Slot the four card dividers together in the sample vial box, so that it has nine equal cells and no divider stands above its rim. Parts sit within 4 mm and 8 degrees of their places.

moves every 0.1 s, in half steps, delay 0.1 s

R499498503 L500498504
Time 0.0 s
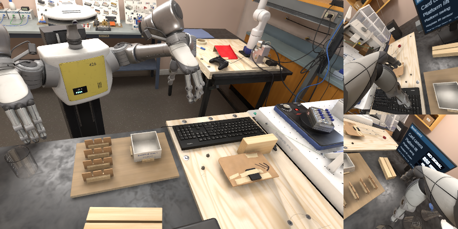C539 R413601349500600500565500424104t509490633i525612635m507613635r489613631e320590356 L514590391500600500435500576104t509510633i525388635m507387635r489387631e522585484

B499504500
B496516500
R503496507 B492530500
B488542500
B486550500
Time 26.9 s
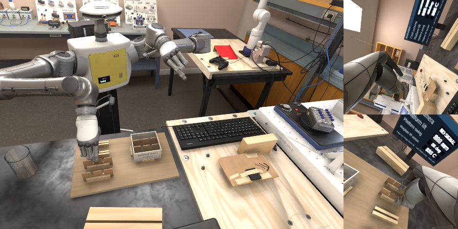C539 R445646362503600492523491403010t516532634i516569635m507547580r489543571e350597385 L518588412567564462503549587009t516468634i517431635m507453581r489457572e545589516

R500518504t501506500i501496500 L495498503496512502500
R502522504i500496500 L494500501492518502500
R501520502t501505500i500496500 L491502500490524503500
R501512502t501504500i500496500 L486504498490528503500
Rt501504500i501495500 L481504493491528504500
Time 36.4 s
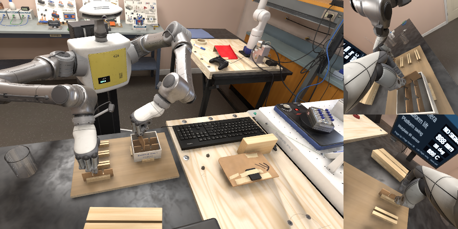C539 R449646349503600493524492403010t516532634i517569635m507547580r489543571e353597384 L481638385492600496585509552000t517458634i518444635m507451568r489454560e510572482

R500500504498500501500
hold
hold
R499508503t500502500 L501500502502500495500e497512488
R499518503t501505500i500497501 L503502501504500489500e490512485
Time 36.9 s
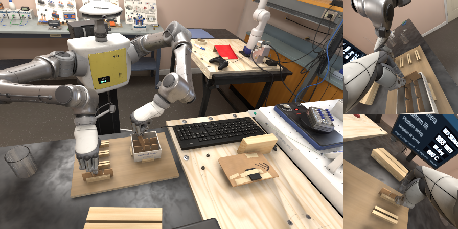C539 R449647350502600492524492403009t516533634i517569635m507547580r489543571e353597384 L481638385494600496585507552000t517458634i518444635m507451568r489454560e510573482

R498524501t501505500 L501508502504500489500
R498524501t501505500i500495500 L499514503503502492500e494520483
R501512502t501505500i501493500 L499518503503510496500
Rt501504500i501494500 L500520504502520499500
R502498504t501504500i501494500 L500522504500524500500
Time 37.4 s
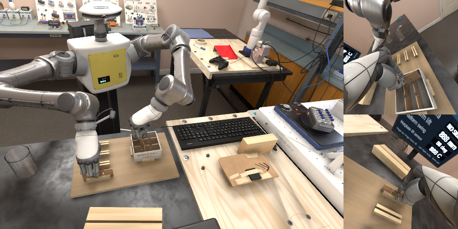C539 R449652349502600492524492403000t517541634i517561636m507547580r489543571e353599383 L481643385500600499589501545000t517458634i518444635m507451568r489454560e509577479

Rt501504500i501494499 L498524505500524500500
Rt501504500 L500522504500516500500
Rt500504498i500495498 L500522504
Rt501508497i501491497m500500498r500500498 L500520504
Rt501511495i502487495m500500496r500500497 L500518504
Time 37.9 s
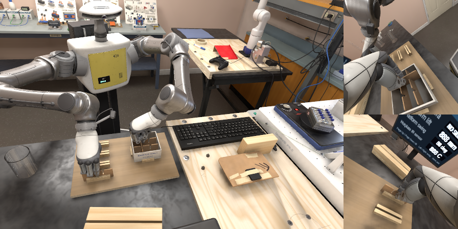C539 R449652349502600492524492403000t517543634i518558636m507548579r489544570e353599383 L481649385499600500594501535000t517458634i518444635m507451568r489454560e508584475

Rt501511496r500500497 L499512503
Rt501511496m500500497r500500497 L499506503
Rt501512496i502489496m500500497r500500497 L500502504
Rt501512496m500500497r500500497 Li501509497
Rt501512496m500500497r500501497
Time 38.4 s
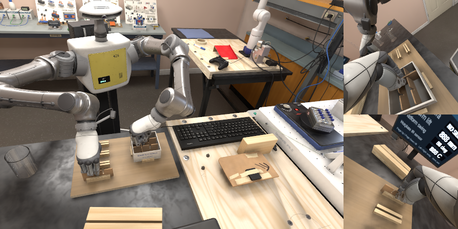C539 R449652349502600492524492403000t517543634i518557636m507548574r489544565e353599383 L481651385499600499594501535000t517458634i518444635m507451568r489454560e509585475

Rt501511496m500500497r500501497
R499496503t501511496m500500497r500501497 Lt501492497i501507497
R499486503t501511496m500500497 Lt500497499i500502499
R500470504t501511496m500501497r500501498 Lt500501500i500499500
R502448504501500497500t501511496
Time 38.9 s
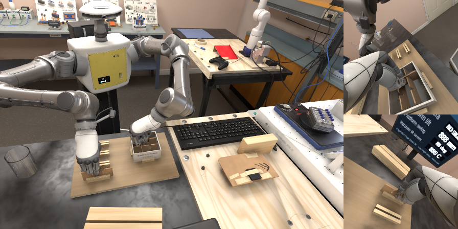C539 R448649349503600492524492403000t517543634i518557636m507548569r489545561e353598384 L481651385499600500594501535000t517459634i518443635m507451568r489454560e509585475

R501430502506502495500t501511496r500502499 Lt500501500i500499500
R498430501515504490500t501511496 Lt500501500i500499500
R499440503523504482500t501511496 Lt500503500i500497500
R498458505527506478500t501511497 Lt499507500i499491500m500501503r500501503
R500468509530506479500t501511497 L499496503i499491500m500502505r500501506
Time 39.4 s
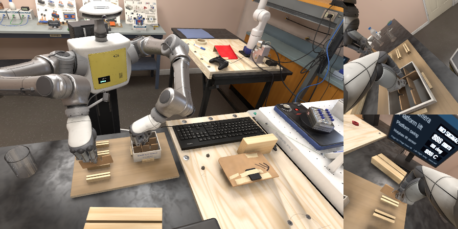C539 R449633350515599508520504402000t517543634i518557636m507549568r489547560e350594385 L481652385499600499594501535002t516463634i518439635m507452569r489454561e509585475

R502472513530506479500t501512496 L500486504m500501508r500501507
R503472516529506477500t501512496 L500472504t500501500m500500505r500501506
R503472516529506477500t501511496 L500452504498502501500r500501505
R503470516527506478500t501511496 L500436504495502504500m500500502r500501503
R504472518527506478500t501511496 L501436506487504511500m500500502r500501502
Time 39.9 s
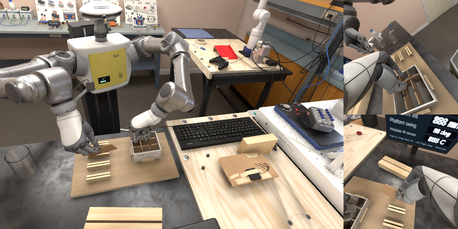C539 R450626354536588532518528406000t517543634i518557636m507549568r489547560e346597386 L481642385498600498594503534008t516467634i517432635m507453576r489456570e508581477

R504472518530506479500t501511496 L502442508479506517500m500500502
R504472518530506479500t501511496 L504450509477506522500m500500502
R507472519529506477500t501511496 L503456510476506525500m500500502
R504474518529506477500t501511496 L500456509475508526500m500500502e541518529
R502474519530504479500t501511496 L500454509473508526500e538520524
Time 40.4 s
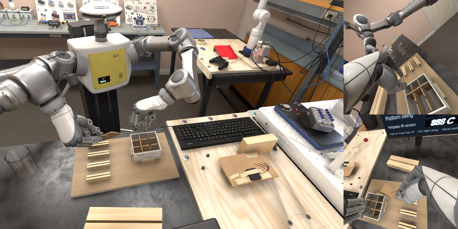C539 R453618359554566551520549415000t517543634i518557636m507549568r489547560e343601386 L481628385478595477593527525008t516467634i517432635m507453579r489457571e520580486

R502472519529504477500t501511496 L500454509473508526500e536528520
R504474518527506478500t501511496 L500454509474508524500e534534519
R507474519528506480500t501511496 L500454509474508524500
R506474522530506479500t501511496 L499454507475508526500
R506474522529506477500t501511496 L499456507475508526500
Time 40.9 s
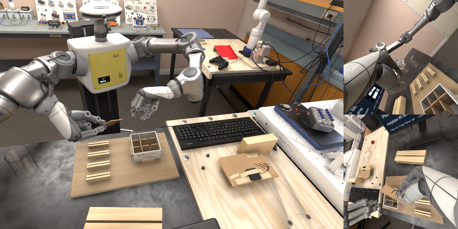C539 R455609364568538562527565430000t517543634i518557636m507549568r489547560e339605386 L479614386456579457585552508008t516467634i517432635m507453580r489457571e529587492

R505476520529506477500t501511496 L499456507473506526500
R504478518529506477500t501511496e486524502 L499456507473506526500
R503482516529506477500t501511496e484526503 L497456508475508526500
R502488513529506477500t501511496e486534502 L496460506474508524500
R501494511529504477500t501511496e487540502 L495466504474508524500
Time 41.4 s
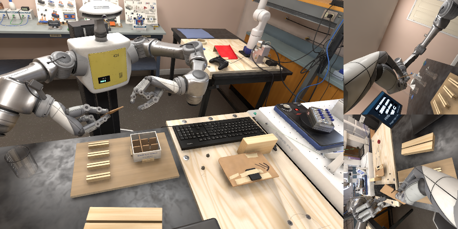C539 R456603368577505564539575447000t517543634i518557636m507549568r489547560e334612388 L478601386437554444571570487008t516467634i517432635m507453580r489457571e534597494

R502500508528504480500t501511496 L493474499473508526500
R503502505523504482500t501511497 L488484494473508526500
R502502504514504489500t501511497 L480498490475508526500
R500500504506502495500t501511496 L472506483475508523500
Rt501511496 L469508482481506516500
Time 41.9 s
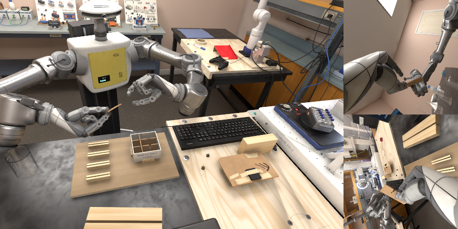C539 R456602369578484560547578459000t517543634i518557636m507549568r489547560e331618389 L474597383424523439552578464008t516467634i517432635m507453580r489457571e531613487

Rt501511496 L472506483491502509500
Rt501511496 L480504490
Rt501511496 L488500497498500501500
Rt501511496 L494498501
Rt501511496
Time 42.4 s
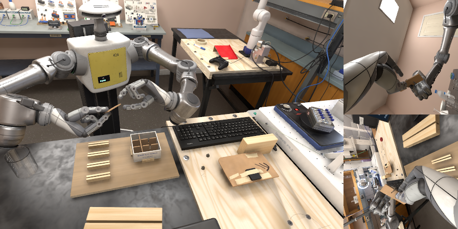C539 R456602369578484560547578459000t517543634i518557636m507549568r489547560e331619389 L469598379422517440548578460008t516467634i517432635m507453580r489457571e527616483

Rt501511496
Rt501511496
Rt501511496 L499500503t500499500i500501500
Rt501511496 L492502497t501496500i500504500
Rt501511496 L485506492i500504500
Rt501511496 L481504489t500497500i500505500
Rt501511496 L482502491t500497500i500505500
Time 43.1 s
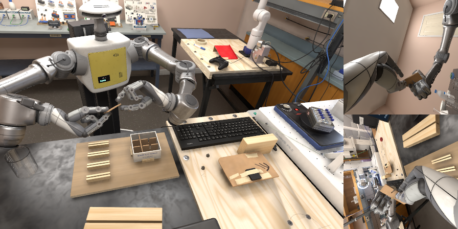C539 R456602369578484560547578459000t517543634i518557636m507549568r489547560e331619389 L467599377422517440548578460003t516463634i517436635m507453580r489457571e524617480

Rt501511496 L489500496t500497500i500505500
Rt501511496 Lt501497500i501505500
Rt501511496 Lt501497501i501505500
Rt501511496 Lt500497501
Rt501511496 Lt501496500i500501499
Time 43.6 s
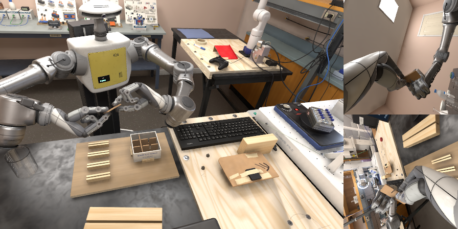C539 R456602369578484560547578459000t517543634i518557636m507549568r489547560e331619389 L465599376422517440548578460000t517460635i518442636m507453580r489457571e523617479

Rt501511497 Lt500496498i500505498
Rt501511497 Lt500492497i501509497m500500498r500499498
Rt501511496 Lt501487495i502511496m500500496r500500497
Rt501512496 Lt501487495i501508497r500500497
Rt501512496 Lt502484495i502508497m500500497r500500497
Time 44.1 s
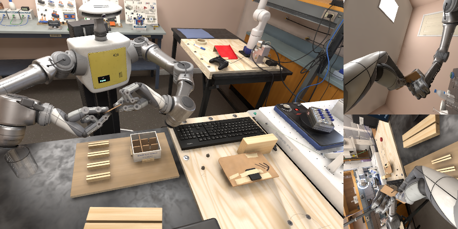C539 R456602369578484560547578459000t517543634i518557636m507549568r489547560e331619389 L465599376422517439548578460000t517459634i519448634m507453577r489456569e523617479

Rt500509497i501491497 Lt502486496m500500497r500500497
R499498503t500503499i500497499 L500500504t501485496m500500497r500500497
R499500503t500499500i501500500 L500502504t502485496m500500497r500500497
R500502504i500501500 L500502504t502485495m500500497r500499497
R500502504 L500502504
